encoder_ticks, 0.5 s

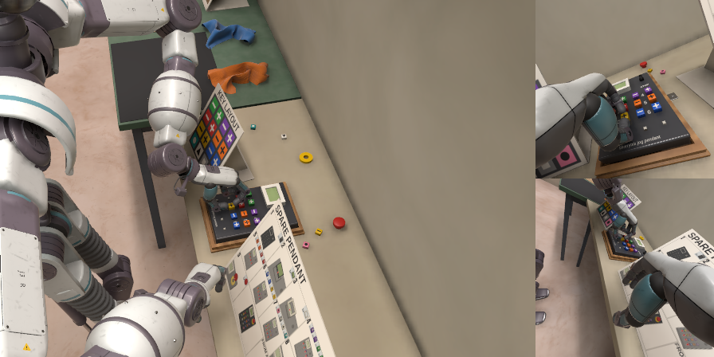R joints 31 90 -73 133 49 -16 3, 310 -293 877, 4 5 -100, 58 81 6, 70, tips 21 13 153, 30 103 155, 6 104 155. L joints 73 34 -124 126 -3 -86 129, 439 29 824, 21 -15 -97, -97 -14 -19, 4, tips 25 -40 133, 27 -73 135, 9 -56 79. Torso joints 570. Base. Camera 275 -1005 2094, 17 65 -74, 97 -24 1
2398,3068,1213,3565,2609,1862,2078,70,21,13,153,30,103,155,6,104,155,2883,2438,641,3483,2014,1068,3512,4,25,-40,133,27,-73,135,9,-56,79,570,0,0,2048

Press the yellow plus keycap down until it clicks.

2398,3069,1213,3565,2611,1862,2077,70,21,13,153,30,103,155,6,104,155,2899,2431,652,3491,2052,1048,3484,11,25,-36,133,26,-81,135,9,-53,88,569,0,0,2048
